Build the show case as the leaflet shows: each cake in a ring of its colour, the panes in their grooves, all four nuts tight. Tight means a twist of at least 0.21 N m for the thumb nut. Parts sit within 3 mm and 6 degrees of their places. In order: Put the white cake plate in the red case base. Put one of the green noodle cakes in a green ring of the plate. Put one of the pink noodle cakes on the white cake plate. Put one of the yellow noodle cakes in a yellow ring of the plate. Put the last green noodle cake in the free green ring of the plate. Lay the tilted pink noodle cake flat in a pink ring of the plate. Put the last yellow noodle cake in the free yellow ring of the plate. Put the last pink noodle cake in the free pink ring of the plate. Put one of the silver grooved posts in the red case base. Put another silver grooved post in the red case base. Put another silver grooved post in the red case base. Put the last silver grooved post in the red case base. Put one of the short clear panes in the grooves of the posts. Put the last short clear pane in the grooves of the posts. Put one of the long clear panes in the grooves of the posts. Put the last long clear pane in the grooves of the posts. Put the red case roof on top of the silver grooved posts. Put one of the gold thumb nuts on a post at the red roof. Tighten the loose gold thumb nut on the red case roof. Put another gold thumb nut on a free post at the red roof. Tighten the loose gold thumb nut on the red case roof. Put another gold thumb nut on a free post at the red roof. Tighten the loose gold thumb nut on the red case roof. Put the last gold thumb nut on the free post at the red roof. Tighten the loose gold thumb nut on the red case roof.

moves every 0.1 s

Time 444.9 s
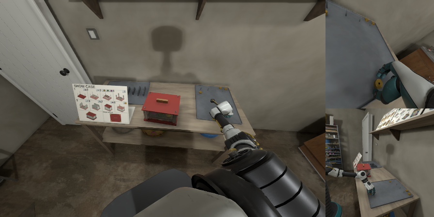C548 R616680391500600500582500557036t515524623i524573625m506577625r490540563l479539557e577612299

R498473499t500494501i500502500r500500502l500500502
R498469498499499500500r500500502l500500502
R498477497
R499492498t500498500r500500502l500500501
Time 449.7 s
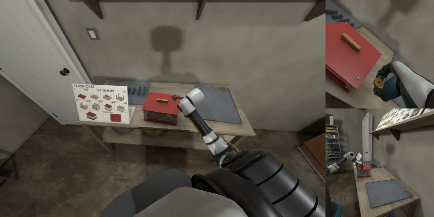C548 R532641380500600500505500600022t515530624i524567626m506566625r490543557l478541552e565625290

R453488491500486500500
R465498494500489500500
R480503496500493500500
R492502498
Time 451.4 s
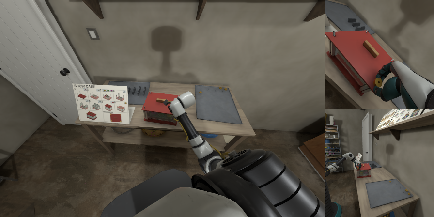C548 R520645378500600500491500600022t516531624i524568626m506567625r490543557l478541552e549631287

R500504499
R500504499
R500504499
R500503500
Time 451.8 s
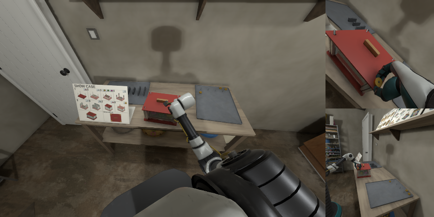C547 R520647379499600500491500600022t516531624i524568626m506567625r490543557l478541552e550631286

R500498499
hold
Rt499505499i499494499
hold
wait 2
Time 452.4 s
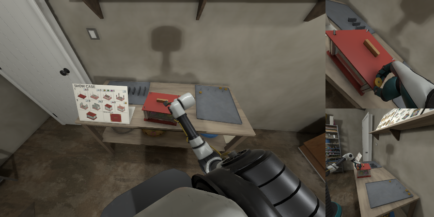C548 R520646378500600500491500600022t515531624i524568626m506567625r490543557l478541552e550631286

R499498501500506499500t500507498m500497499
R498498502500513499500t500511497i499492498m500495499
R498499502500522499500m500496499r499500499l500501499
R498499501501530500500t501514496
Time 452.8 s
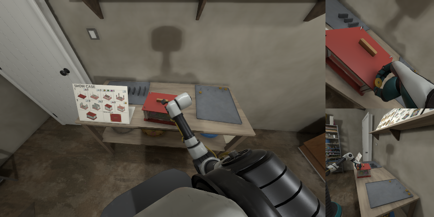C547 R520646379500600500508500600021t514530624i524566625m506565625r490543557l478541552e542632287

R499499501501534500500t502513496
R499499501500534500500r500501499
R499499501500534499500
R500499501500532499500t503510498i499496499
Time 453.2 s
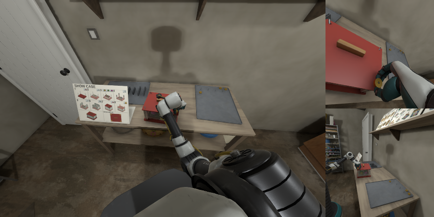C547 R520646379500600500548500588021t513529624i524565625m506565625r490543556l478542551e528632289

R500498501500521499500t501504500i500499500m500499500r500499500
R500498501500507500500t500499500i500502500m500501500
R503498504500496500500t500498500i500504500m500504500
R505498507500492500500t501495499i500506500m500506500r500500501
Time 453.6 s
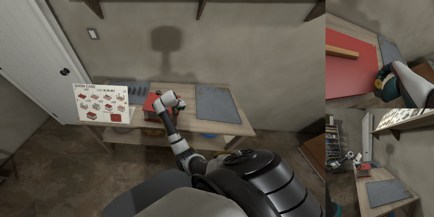C547 R520646380500600500565500576026t512525625i524567625m506566625r490542556l478542551e525631291

R504498506t502488499i500512500m500513500r500499502l500500503
R502499502501498500500t503490499r500498506l501498505
R500499500t503493499i500507500r500499504l501497504
Rt502497500l501498504
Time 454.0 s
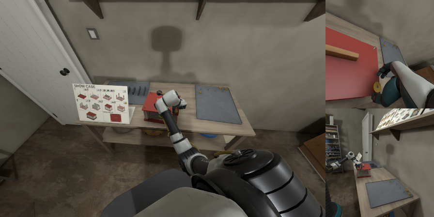C548 R521646381500600500562500579050t514513624i524578625m506578625r490541560l478541555e527631291

Rt500501500r500500502l500499503
Rt499503501l500500503
Rr500500502
Rr500500502
Rr500500502
Rr500500502
hold
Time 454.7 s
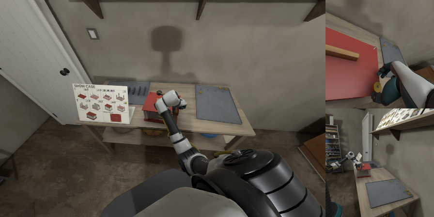C548 R521646381500600500562500579050t515514625i524579625m506579625r490541565l478539559e527631291

hold
R498499506
R497500513500499500500
R499499516
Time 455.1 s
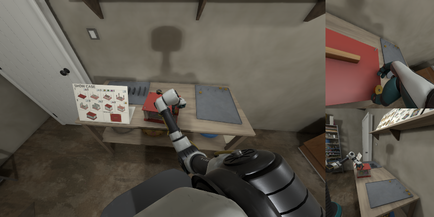C547 R521647385500600500561500579054t514510625i524579625m506579625r490541565l478539559e526630293

R504498515t501503500
R509498512t501507499
R513498508t500510499
R515498502t497511499
